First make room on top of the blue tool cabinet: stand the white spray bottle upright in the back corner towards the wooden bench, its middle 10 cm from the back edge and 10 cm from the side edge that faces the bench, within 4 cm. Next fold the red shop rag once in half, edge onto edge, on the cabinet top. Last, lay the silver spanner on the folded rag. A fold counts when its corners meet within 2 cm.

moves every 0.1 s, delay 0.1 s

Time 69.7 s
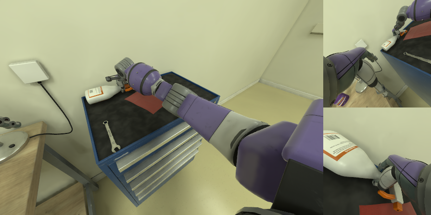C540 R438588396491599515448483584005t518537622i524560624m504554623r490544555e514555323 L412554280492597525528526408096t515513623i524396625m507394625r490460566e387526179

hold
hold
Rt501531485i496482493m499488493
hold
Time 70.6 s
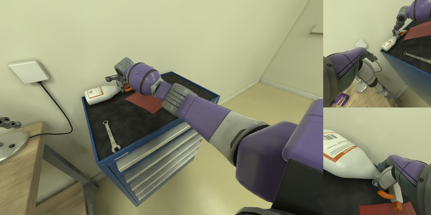C540 R438588396492599515448483584005t518536622i525559624m509554623r490544555e514555323 L412554280492597525528526408096t515513623i523396625m507394625r490460566e387526179

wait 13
Rt499531485
hold
R501496499501500500500e503497503
R502493499502500498500
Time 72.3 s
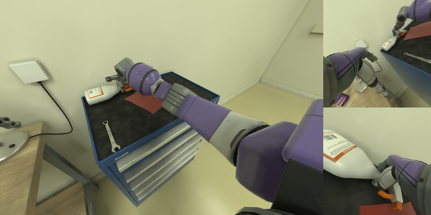C540 R438587396492598516448482583005t518536622i524559624m509554623r490544555e514554323 L412554280492597525528526408096t515513623i523396625m507394625r490460566e387526179

R502489500504500497500
R501487499505500496500
R502483499507500495500
R502479498509499494500
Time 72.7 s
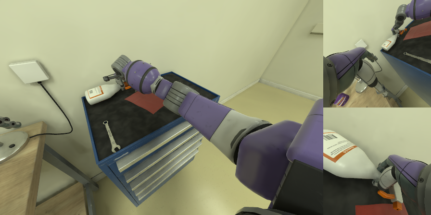C540 R439582396499597524446479582005t518536622i524559624m509554623r490544555e515553324 L412554280493597525528526408096t515513623i524396625m507394625r490460566e387526179

R501476497510499493500
R500476497511499493500
R499479496511498493500
R499479496511498493500
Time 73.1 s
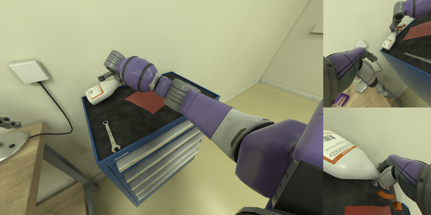C540 R440573396510591541442472576005t517536623i524559624m509554623r490544555e515551324 L412554280493597525528526408096t515513623i524396625m507394625r490460566e387526179

R499480496511498494500
R498481496510497494500
R497481495510497494500
R496482494511497494500
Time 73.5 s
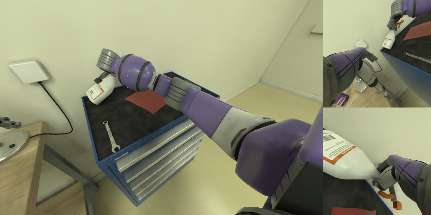C540 R439564395518581556436466569005t517536623i524558624m509554623r490544555e515549325 L412554280492597525528526408096t515513623i524396625m507394625r490460566e387526179

R495483494510496494500
R495483494510496494500
R495484493510496494500e501494502
R494485492510495494500e501494502
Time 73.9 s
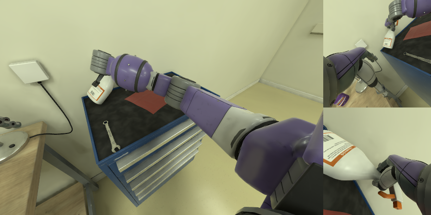C540 R437557392522568570428463559005t517536623i524558624m509554623r490544555e515547325 L412554280493597525528526408096t515513623i523396625m507394625r490460566e387526179

R493485492510495494500e500495501
R493486492509495494500e499496501
R492488492509495494500t501533484i497486494e499496501
R492488492509494494500
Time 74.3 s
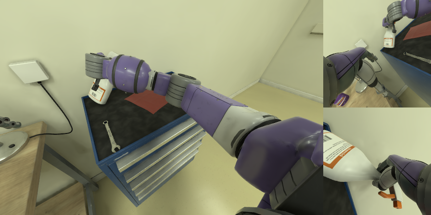C540 R434551390524552582419463547005t516535623i524557624m509554623r490544555e515545325 L412554280493597525528526408096t515513623i524396625m507394625r490460566e387526179

R491488491508494493500
R491489491508494493500
R491491490508494494500
R491493491508494493500
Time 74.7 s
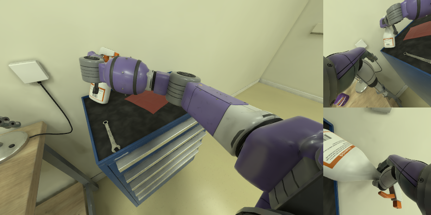C540 R430547386521537590412468534005t516535623i524557624m509554623r490544555e515544326 L412554280492597525528526408096t515513623i523396625m507394625r490460566e387526179

R490493490509493492500
R490494490508493492500
R489495490508492492500
R489496490507492492500
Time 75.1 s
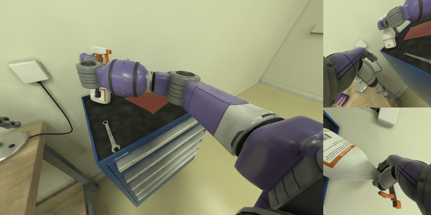C540 R425544383514521597405477519004t516536623i524557624m509554623r490544556e515544326 L412554280492597525528526408096t515513623i524396625m507394625r490460566e387526179

R490498491507492492500
R490498491507493492500m496486492
R490499491506493492500e500493501
R490499491505493492500
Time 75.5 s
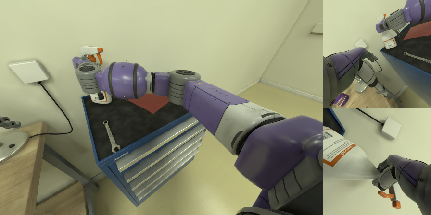C540 R419544379505508600401488506004t517537622i524557624m508554623r490544555e515542326 L412554280493597525528526408096t515513623i524396625m507394625r490460566e387526179

R493500493504494493500
R494500494503495495500
R496500496502497496500
R497500496502497496500
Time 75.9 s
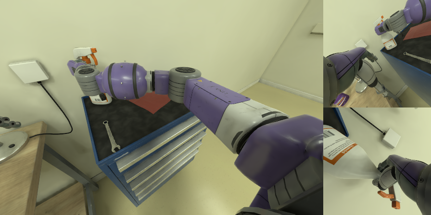C540 R416544376499502600400496499003t517537622i524557624m508553623r490544555e516541326 L412554280492597525528526408096t515513623i523396625m507394625r490460566e387526179

R498499497
hold
R500498500500500500500
hold
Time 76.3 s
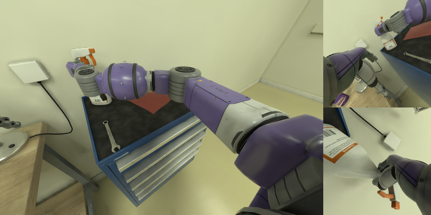C540 R416545376497500600400499497002t517538622i524558624m508553623r490544555e516541326 L412554280492597525528526408096t515513623i523396625m507394625r490460566e387526179

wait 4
R501499499
hold
Rt499529485i497485494m497488493
hold
Rm499490494
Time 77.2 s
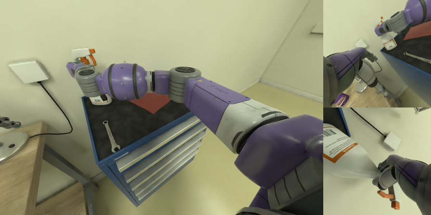C540 R416545376497500600400500497002t517538622i523557624m504553623r490544555e516541326 L412554280493597525528526408096t515513623i523396625m507394625r490460566e387526179

Rt499529485m502495497
hold
Rm500493496
hold
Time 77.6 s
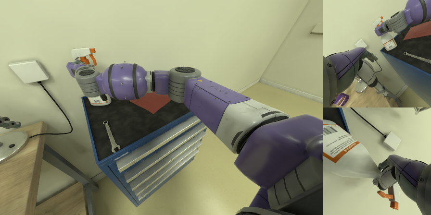C540 R416545376497500600400500497001t516539622i523557623m505553623r490544556e516541326 L412554280493597525528526408096t515513623i524396625m507394625r490460566e387526179

hold
hold
Rt498527487m500491495
hold
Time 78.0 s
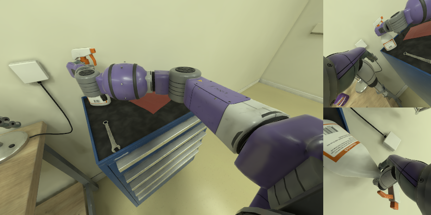C540 R416545376497500600400500497001t517539621i523557623m505553623r490544556e516541326 L412554280493597525528526408096t515513623i524396625m507394625r490460566e387526179

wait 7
Rt497527486
hold
hold
hold
hold
hold
hold
Rt496527487i497485493
hold
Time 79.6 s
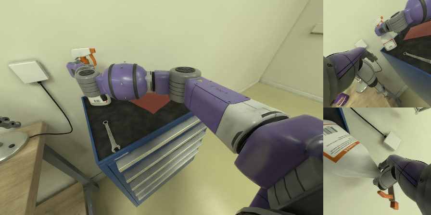C540 R416545376497500600400500497001t516539622i523557623m505553623r490544556e516541326 L412554280493597525528526408096t515513623i524396625m507394625r490460566e387526179

hold
hold
hold
hold
hold
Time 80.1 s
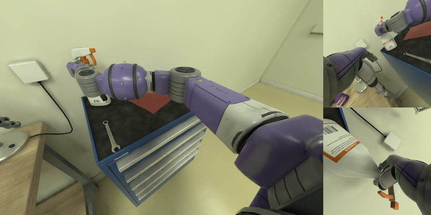C540 R416545376497500600400500497000t514539622i522556622m504553623r490544556e516541326 L412554280493597525528526408096t515513623i524396625m507394625r490460566e387526179

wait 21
Rt496527487
hold
hold
hold
hold
hold
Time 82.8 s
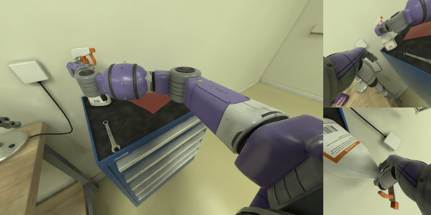C540 R416545376497500600400500497000t513539622i522556622m504553623r490544556e516541326 L412554280493597525528526408096t515513623i524396625m507394625r490460566e387526179

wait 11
Rt499527487i499486495
hold
hold
Ri498488495m501491494
hold
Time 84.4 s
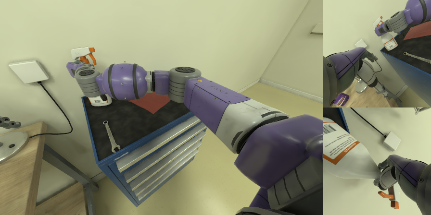C540 R416545376497500600400500497000t513539622i524555623m504553623r490544556e516541326 L412554280493597525528526408096t515513623i523396625m507394625r490460566e387526179

hold
R500499499499500499500t499527486i497490496m499490494
hold
hold
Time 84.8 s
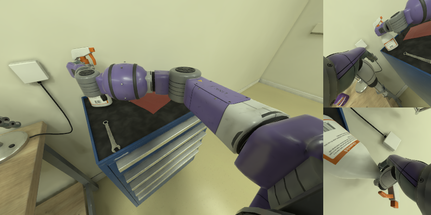C540 R416545376497500600400500497000t513539622i524555622m507552622r490544556e516541326 L412554280492597525528526408096t515513623i524396625m507394625r490460566e387526179

R501498500
Rt500526487i497488495
hold
R500498499
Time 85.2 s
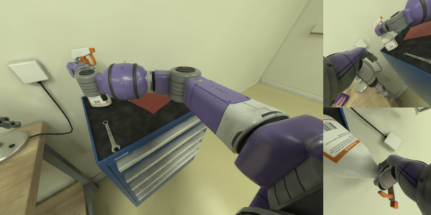C540 R416545376497500600400500497000t513540621i524555623m507552622r490544556e516541326 L412554280493597525528526408096t515513623i524396625m507394625r490460566e387526179

hold
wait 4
Rt501526487
hold
hold
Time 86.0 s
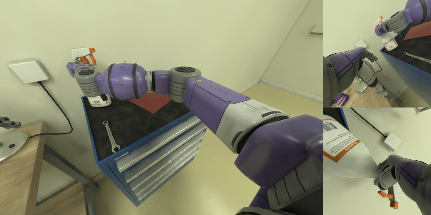C540 R416545376497500600400500497000t514540621i523556623m507552622r490544556e516541326 L412554280493597525528526408096t515513623i524396625m507394625r490460566e387526179

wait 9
Rt502527487i497487495
hold
hold
Rt501526487i498485494
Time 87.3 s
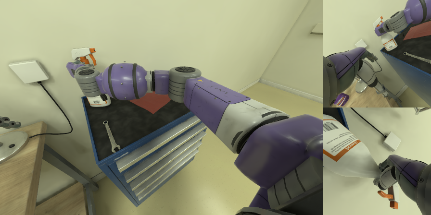C540 R416545376497500600400500497000t515540621i523556623m507552622r490544555e516541326 L412554280492597525528526408096t515513623i524396625m507394625r490460566e387526179

hold
hold
Ri497487494
hold
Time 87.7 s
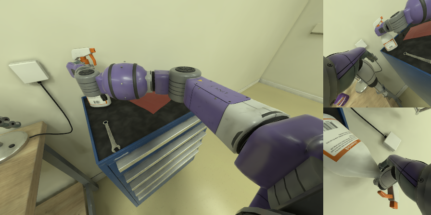C540 R416545376497500600400500497000t515540621i524556623m507552622r490544556e516541326 L412554280493597525528526408096t515513623i524396625m507394625r490460566e387526179

hold
hold
hold
hold
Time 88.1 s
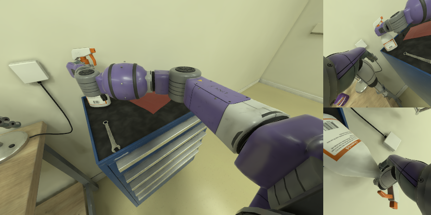C540 R416545376497500600400500497000t515540621i524556622m507552622r490544555e516541326 L412554280493597525528526408096t515513623i524396625m507394625r490460566e387526179

hold
hold
hold
hold
hold
hold
hold
hold
hold
hold
hold
hold
hold
hold
hold
hold
hold
hold
hold
hold
hold
hold
Rt502526487
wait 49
R501495501502500501500t501523489i498489496m499492496
R501493502504500501500t500518492i498491497m499495497
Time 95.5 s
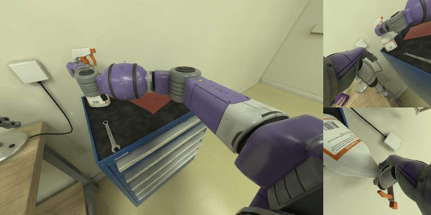C540 R416545376497500600400500497000t516540621i524556623m507552622r490544555e516541326 L412554280493597525528526408096t515513623i524396625m507394625r490460566e387526179

R501495504506500501500t499514495i499493498m499496498
R501498504507500502500t499511496i498494498m499497498
R501500505507500502500t498509497m499498499
R501501504507500501500t498509497i499495498m499499499
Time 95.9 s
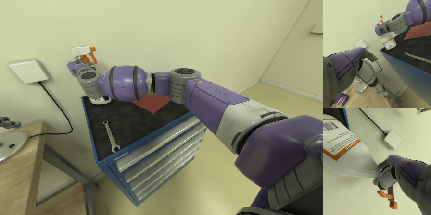C540 R416543377497490599400498497001t515539622i524557623m506553623r490544555e516543326 L412554280492597525528526408096t515513623i523396625m507394625r490460566e387526179

R501503502505500500500t498510497i499493498m499497499
R501505501t498509497m500498499
Ri499494499
hold
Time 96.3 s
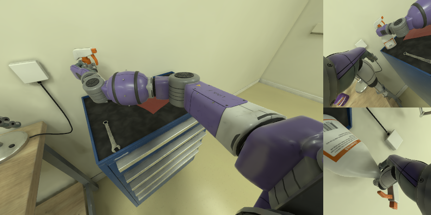C540 R416544379497483598400498496001t515539622i524557623m505553623r490544555e516545326 L412554280492597525528526408096t515513623i524396625m507394625r490460566e387526179

Rt499508498
Ri499493498
hold
R500500499500500500500
hold
Rt500510497i498493498m500498500
R500501500
hold
R500500500i499491497m500497499
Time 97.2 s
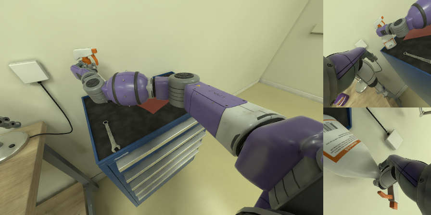C540 R416545379497483599400497496001t514538623i524557624m506553624r490543555e516545326 L412554280492597525528526408096t515513623i524396625m507394625r490460566e387526179

hold
hold
hold
hold
Rt501511497
hold
hold
hold
Rt502511496
hold
hold
hold
hold
hold
hold
hold
hold
hold
hold
hold
Rt503510497i497491497
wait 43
R500501499501500500500t502507498i499493498m500499500
Rt501502500i500498500
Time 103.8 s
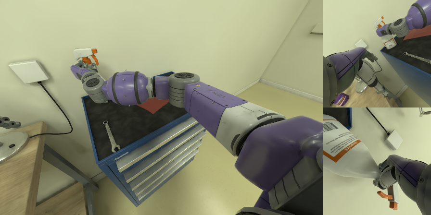C540 R416544379497483598400498496001t515538623i523557624m506552624r490543555e516545326 L412554280492597525528526408096t515513623i524396625m507394625r490460566e387526179

Rt500499500i500501500m500501500
Rt500499500m500501500
Rt500499499i500501499m500502499
Rt500498500i500502500m500503500
Rt501494500i500507500m500510500r500499502
Rt501486501i500513501m500517501r500498506
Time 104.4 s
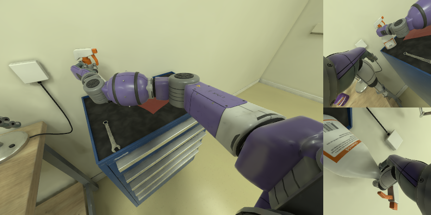C540 R416545379497482598400498496008t515534623i524560625m506555624r490543555e516546326 L412554280492597525528526408096t515513623i523396625m507394625r490460566e387526179

Rt500482501i500517501m500521501r500498507
Rt500483501i500516501m499525500r500498507
Rm500513500r500499505
Rt500495500i500504500m500504500
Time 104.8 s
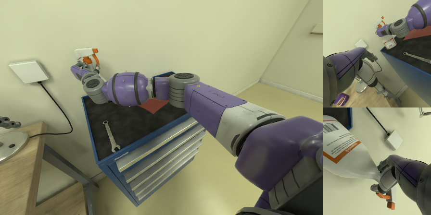C540 R416545379497482598400498496049t515516625i524578626m506582625r490541563e516546326 L412554280492597525528526408096t515513623i524396625m507394625r490460566e387526179

Rr500500502
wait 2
R500500499m500499500
hold
R500500498
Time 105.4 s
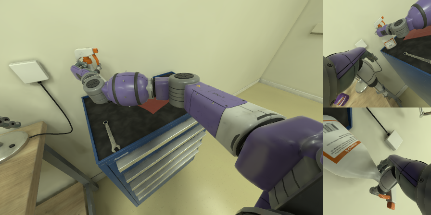C540 R416545378497482598400498496053t515513625i524580626m506581625r490540566e516546326 L412554280492597525528526408096t515513623i523396625m507394625r490460566e387526179

R500500498
R500501498
R500501498
R500501498
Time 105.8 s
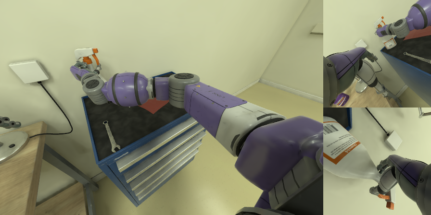C540 R416545378497482598400498496053t515513625i524580626m506581625r490540566e516546326 L412554280492597525528526408096t515513623i524396625m507394625r490460566e387526179

R500501498
R500501497
R500500497
R500500496
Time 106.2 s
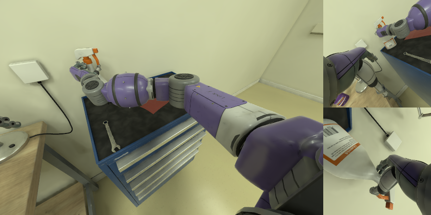C540 R416545377497482598400498496053t515513625i524580626m506581625r490540566e516546326 L412554280492597525528526408096t515513623i524396625m507394625r490460566e387526179

R501500495
R501500492e500496501
R500500489e500497500
R500500486
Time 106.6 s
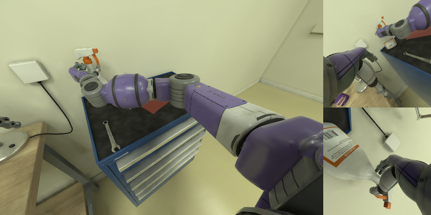C540 R417545374497482598400498496053t515513625i524580626m506581625r490540566e516546326 L412554280492597525528526408096t515513623i524396625m507394625r490460566e387526179

R500500484
R500499480
R501498477
R501498479
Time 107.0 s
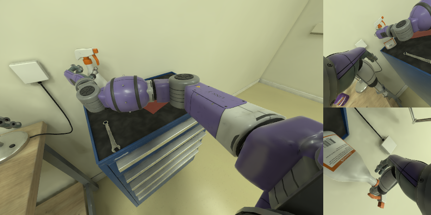C540 R417545366497482598400498496053t515513625i524580626m506581625r490540566e516547326 L412554280493597525528526408096t515513623i524396625m507394625r490460566e387527179

R500498485
R500499492
R500500498
hold
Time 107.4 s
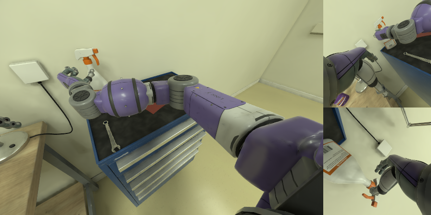C540 R417545360497482598400498496053t515513625i524580626m506581625r490540566e516547326 L412554280492597525528526408096t515513623i524396625m507394625r490460566e387527179

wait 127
Lm499499500r500501504
Li499498499r499501521
Li498498499m498500500r498477548
Li498498499m498500500r497442550
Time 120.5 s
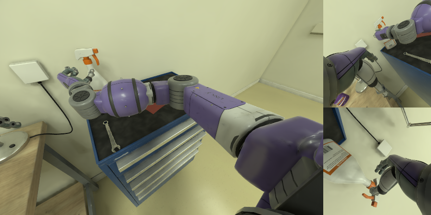C540 R417545360497482598400498496053t515513625i524580626m506581625r490540566e516547326 L412554280492597525528526408096t515513623i523397625m506393625r490462579e387527179

Lr498439533
hold
Lr500481498
Lr500491498
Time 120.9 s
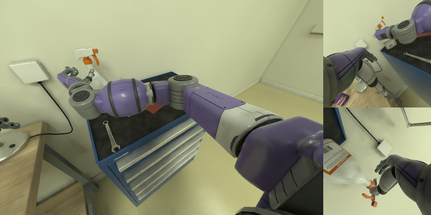C540 R417545360497482598400498496053t515513625i524580626m506581625r490540566e516547326 L412554280492597525528526408096t515513623i521398625m504394625r487401623e387527179

hold
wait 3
Rt500498500i500504500m500501500r500500501
Rt500491501i499511501m500507501r500498512
Rt500482500i498520500m499516501r498509538
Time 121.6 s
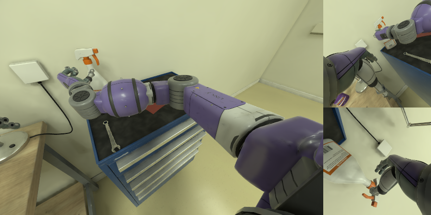C540 R417545360497482598400498496058t515510625i523585626m506583625r490540569e516547326 L412554280492597525528526408096t515513623i521398625m504394625r487394621e387527179

Rt500478499i498519499m498522501r497538553
Rt500483498i498512498m498518499r496564542
Ri499506498r498557518
Rr501528502
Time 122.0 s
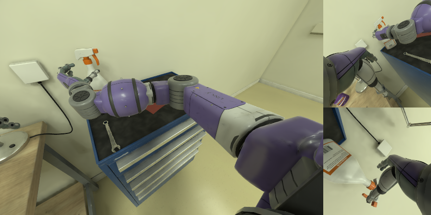C540 R417545360497482598400498496096t515489623i521603625m504604626r487586624e516547326 L412554280492597525528526408096t515513623i521398625m504394625r487394621e387527179

Rr501512498
hold
hold
hold
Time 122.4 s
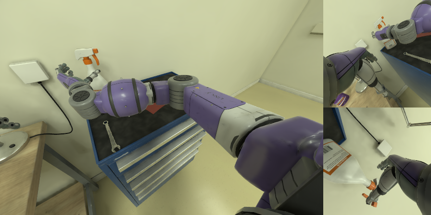C540 R417545360497482598400498496096t515488623i521602625m504606625r487606622e516547326 L412554280492597525528526408096t515513623i521398625m504394625r487394621e387527179

hold
R508501491496501501500
R517501482491501502500e509498504
R523501479487502502500
R527502479484503502500
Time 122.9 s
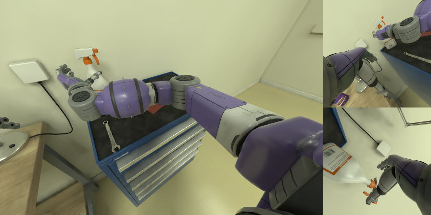C540 R421545356498489599400496497096t515488623i521602625m504606625r487607622e518547326 L412554280493597525528526408096t515513623i521398625m504394625r487394621e387526179

R526503485483503502500
R523504493482503503500t500508502i500499500m500497500r500497500
R521505498482503503500t500511502i500494500m500491500r500492500
R520505502482503503500i500492500m500488500r500488500
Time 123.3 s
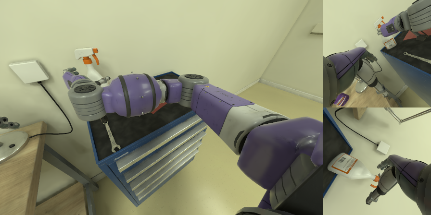C540 R432547350501514599400493502096t515489623i521602626m504605625r487606622e524547328 L412554280493597525528526408096t515513623i521398625m504394625r487394621e387526179

R520505505482503503500t500506500m500495500r500495500e517497503
R519506507482502502500t500503500m500495500r500495500e518496503
R518506508483502502500i500501500m500499500e517498503
R519506508482503503500t500508501i500497500m500495500
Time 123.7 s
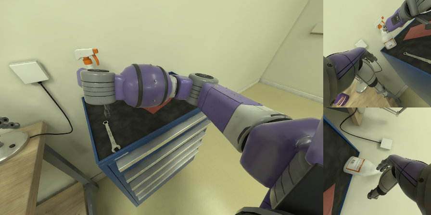C540 R440551351504540592401490508080t515499625i521593626m504596625r487597622e531547329 L412554280492597525528526408096t515513623i521398625m504394625r487394621e387527179

R519505508482503503500t500502500i500499500m500499500
R519506508483503503500t500507500i500496500m500498500
R520508509483503503500t500496499i500501500m500501500
R520509509483502502500
